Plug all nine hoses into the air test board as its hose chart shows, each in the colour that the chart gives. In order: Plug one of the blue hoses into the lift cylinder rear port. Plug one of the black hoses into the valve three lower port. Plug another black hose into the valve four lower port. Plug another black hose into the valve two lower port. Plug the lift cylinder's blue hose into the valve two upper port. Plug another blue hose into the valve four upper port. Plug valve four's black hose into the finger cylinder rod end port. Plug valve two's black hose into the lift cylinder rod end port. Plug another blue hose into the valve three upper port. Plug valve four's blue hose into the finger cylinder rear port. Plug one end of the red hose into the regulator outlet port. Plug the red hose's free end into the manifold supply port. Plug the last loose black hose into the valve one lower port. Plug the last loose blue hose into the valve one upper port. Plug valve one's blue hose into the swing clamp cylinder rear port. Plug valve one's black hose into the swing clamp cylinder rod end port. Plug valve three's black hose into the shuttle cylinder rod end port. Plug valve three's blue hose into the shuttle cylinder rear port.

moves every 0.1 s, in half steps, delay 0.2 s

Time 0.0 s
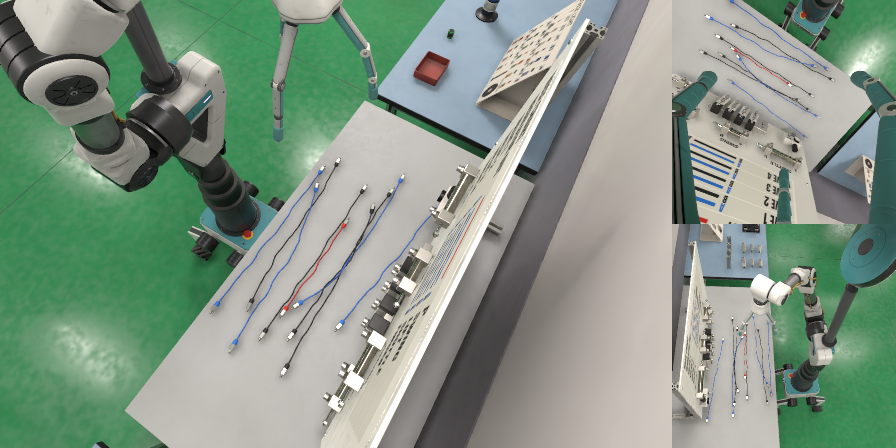C567 R487607352500600500551500586175t500404700i583548700m417548700e408579339

R499498504
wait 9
Rt500506500i495497500m505497500
R497500504t500512500i490494500m510494500
Rt500512500i490494500m510494500
Rt500511500i491495500m509495500
Rt500511500i490495500m510495500
R499498504t500511500i491495500m509495500
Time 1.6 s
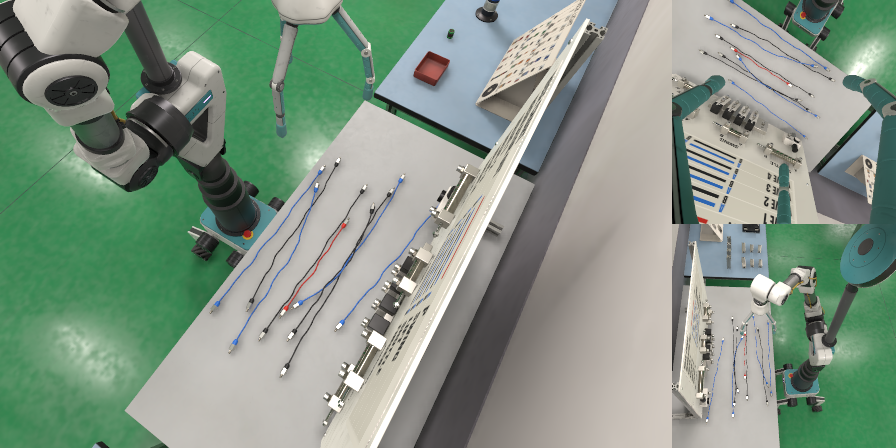C567 R487608352500600500551500586157t500415700i573542700m427542700e408579339

Rt500511500i491495500m509495500
Rt500511500i491494500m509494500
Rt500511500i491494500m509494500
Rt500511500i490494500m510494500
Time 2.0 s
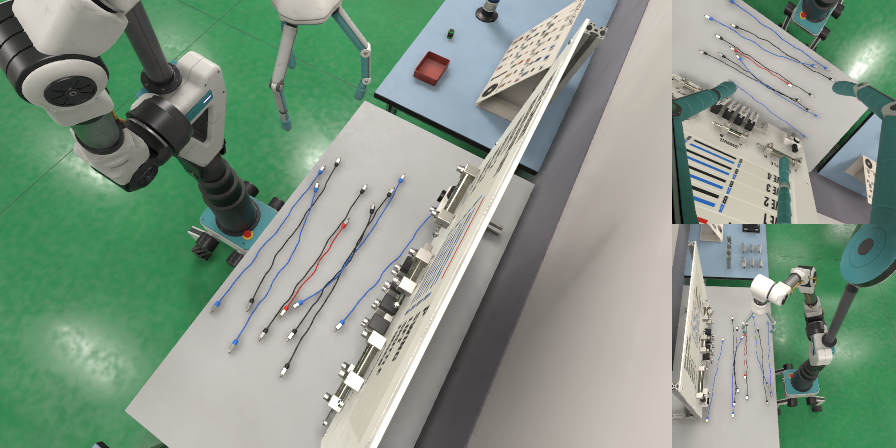C567 R487608352500600500551500586130t500430700i562536700m438536700e408579339

R499498508t500511500i490495500m510495500
Rt500511500i490495500m510495500
Rt500512500i490494500m510494500
Rt500512500i490494500m510494500
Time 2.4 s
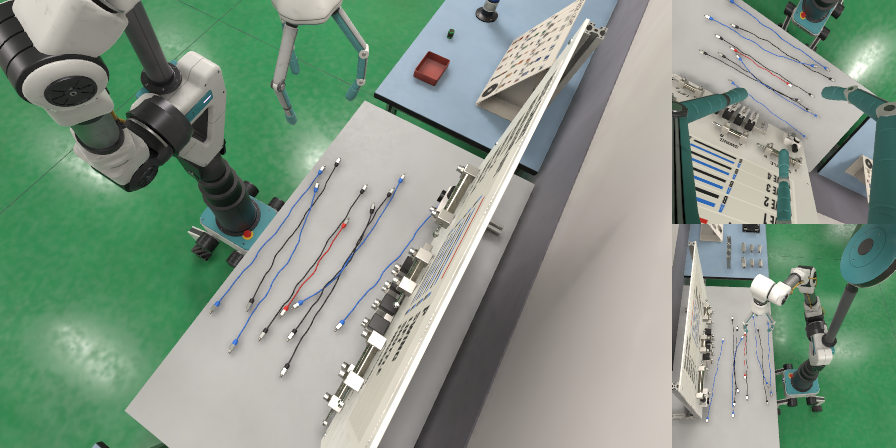C567 R487608352500600500551500586101t500444700i550529700m450529700e408579339

Rt500512500i490494500m510494500
Rt500512500i490494500m510494500
Rt500512500i489494500m511494500
Rt500513500i489494500m511494500 B500503499
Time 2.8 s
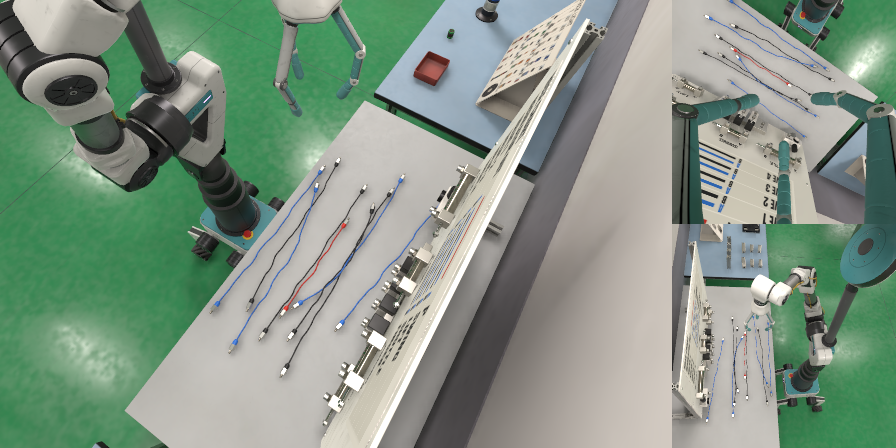C567 R487608353500600500551500586071t500460700i537521700m463521700e408579339

Rt500513500i489494500m511494500 B501513494
Rt500512500i489493500m511493500 B502529487
Rt500506500i490494500m510494500 B503543480
R511498524t500504500i495497500m505497500 B504551477
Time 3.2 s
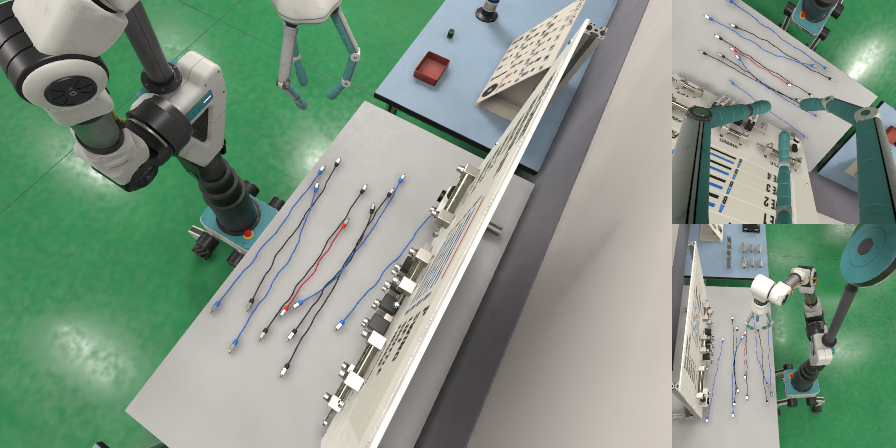C567 R487608352500600501551499586039t500477700i524514700m476514700e409579341

Rt500503499i497499499m503499499 B504550477
Rt500501500i498499500m502499500 B503540481
B501524488
B500508495
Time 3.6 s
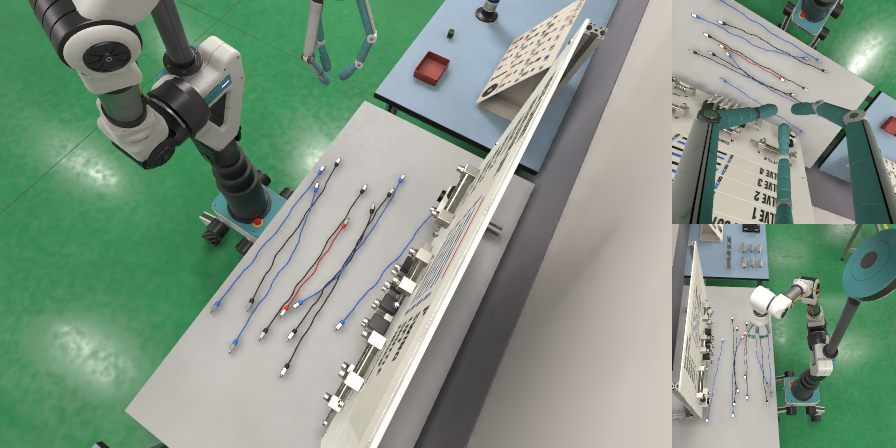C567 R496608366500600500557500582020t500485700i515509700m485508700e418579358

hold
hold
hold
hold
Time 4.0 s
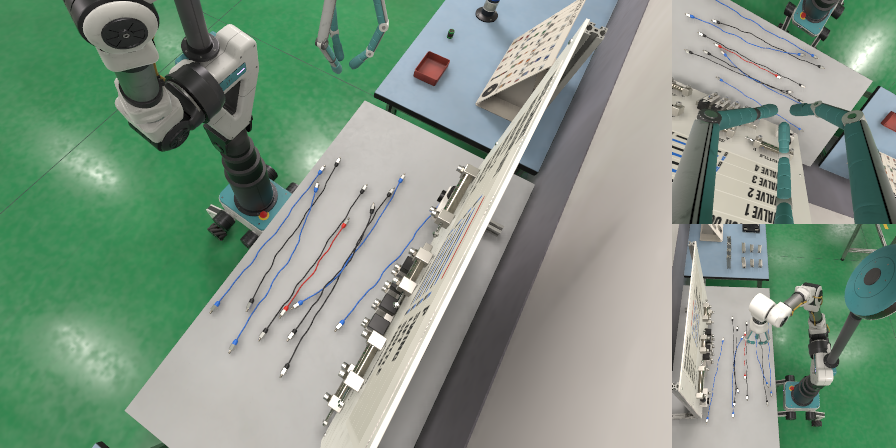C567 R499607368500600500559500581018t500484700i513508700m487508700e417579360

hold
hold
hold
hold
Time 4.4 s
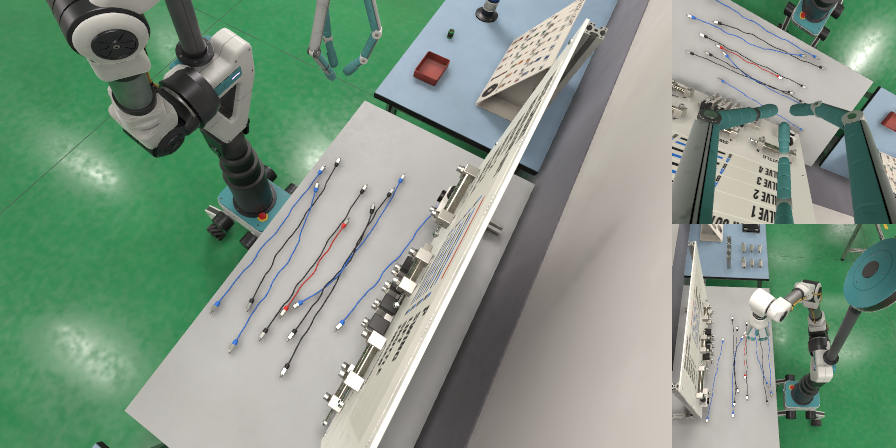C567 R497608366500600500559500581018t500484700i513508700m487508700e418579361

hold
hold
hold
hold
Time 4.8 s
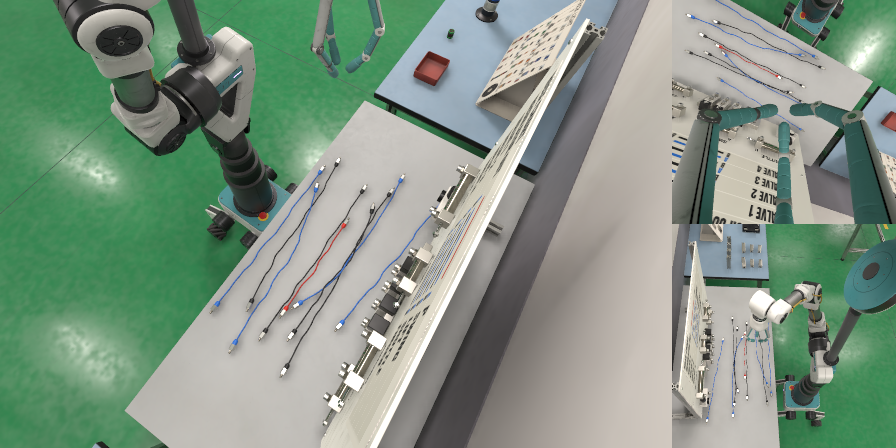C567 R498608367500600500559500581018t500484700i513508700m487508700e418579361

hold
R497492506
R497482506e500486502
R497470508e499474506
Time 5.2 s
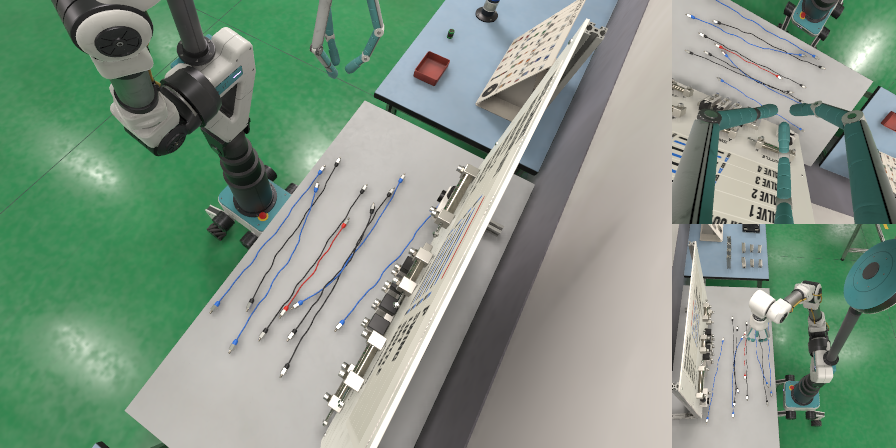C567 R498608367500600500559500581018t500484700i513508700m487508700e418579361

R497458508e496460512
R497450508e498452514
R497440504e499446518
R499430504e505444523
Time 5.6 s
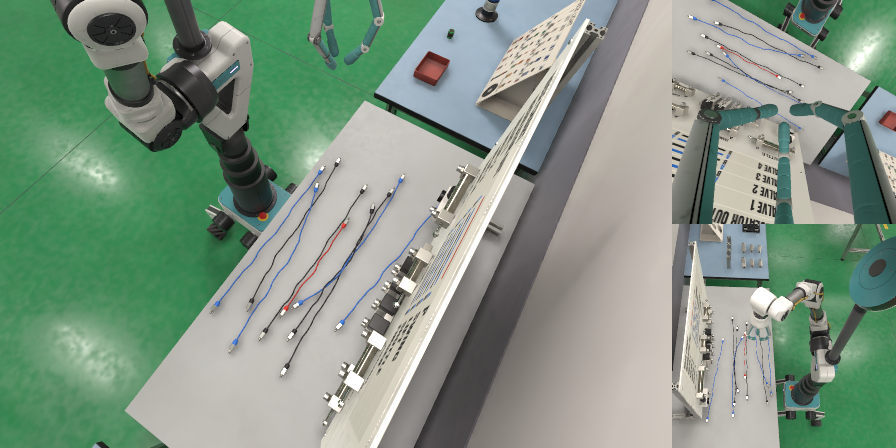C567 R497602368500600500559500581018t500484700i513508700m487508700e418575362

R499426504e507442535
R499428504e505440537
R499436504498500500500e503442525
R499440504e501444518
